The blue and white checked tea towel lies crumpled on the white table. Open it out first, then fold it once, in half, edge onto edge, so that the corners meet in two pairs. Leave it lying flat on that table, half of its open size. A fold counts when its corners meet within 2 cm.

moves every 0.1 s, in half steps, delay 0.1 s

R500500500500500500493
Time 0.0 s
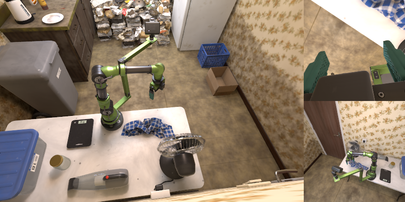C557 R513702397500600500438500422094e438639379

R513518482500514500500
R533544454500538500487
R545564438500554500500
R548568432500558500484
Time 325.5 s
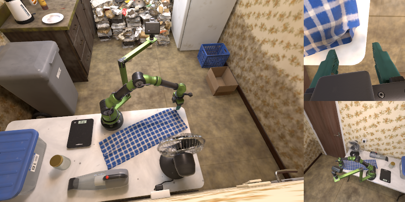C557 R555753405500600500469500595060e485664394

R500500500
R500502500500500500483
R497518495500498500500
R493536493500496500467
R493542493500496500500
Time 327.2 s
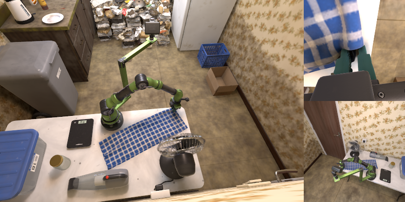C557 R553769404500600500466500594016e489669394

R500500500500500500495
hold
R502496500
R503484505
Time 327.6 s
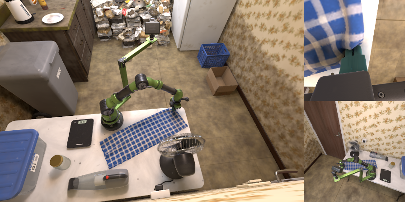C557 R553769404500600500466500594002e489669395

R507472507
R505478505
R504492503
hold
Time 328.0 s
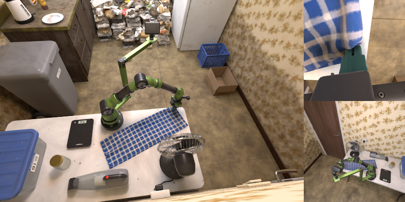C557 R554765405500600500466500594002e488668395

R500500500
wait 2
R500500500499506510500
R500498500495512520500
R500498500494514525500
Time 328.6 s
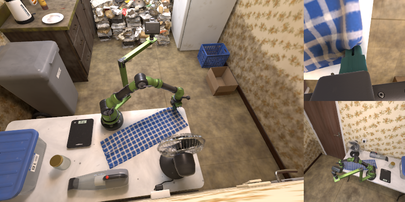C557 R554765405495600499469499595002e491671396

R500498500494514527500
R502498498494516527500
R502496500494516525500
R500496502496514526500
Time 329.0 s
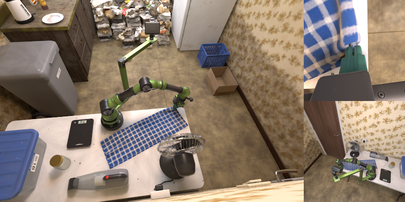C557 R555764405478597497478499598002e496679397

R500496502496514526500
R500496500494514525500
R500496500495514524500
R499498504498510516500
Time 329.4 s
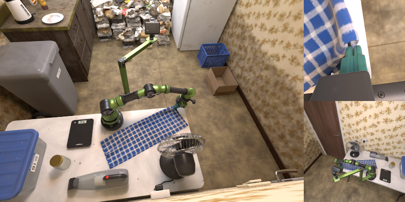C557 R555763405460592496489499599002e503695396

hold
hold
hold
hold
